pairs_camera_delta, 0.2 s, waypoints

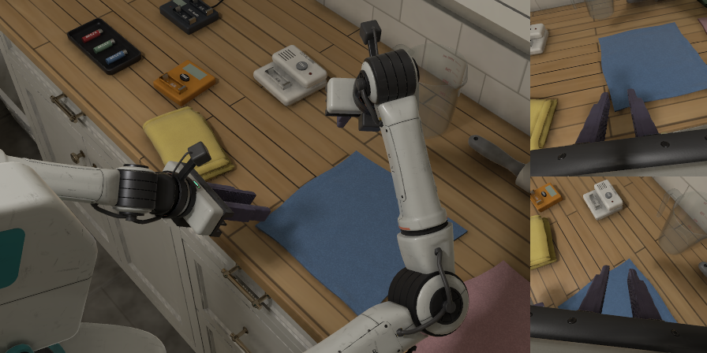R 147 -93 1209, -5 14 99, 100 3 5, 32. L -18 49 1226, 64 12 76, 58 58 -57, 32. Camera 1033, -3 -66 -75

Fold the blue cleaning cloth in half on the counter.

R: position x=+5 y=-9 z=+13 rotation rx=+0.6 ry=+6.0 rz=-0.7 | L: position x=+1 y=+4 z=+5 rotation rx=+1.9 ry=+1.0 rz=+0.3
